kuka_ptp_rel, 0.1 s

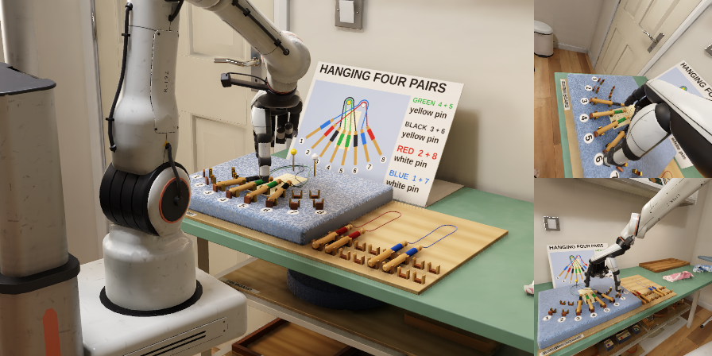R joints -17 2 122 35 41 -81, 504 256 138, -5 4 -100, 57 82 1, 85, tips 21 -6 177, 21 139 178, 9 62 106, -14 57 94, -30 55 85. Torso joints 453. Camera -602 -1124 713, 60 73 -33, 78 -63 0

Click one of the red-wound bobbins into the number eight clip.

PTP_REL {A1 1.74, A2 -1.13, A3 1.40, A4 0.75, A5 -0.70, A6 0.68}
GRIP(96.2)
SET_index({index_x -0.1, index_y 2.7, index_z 0.0})
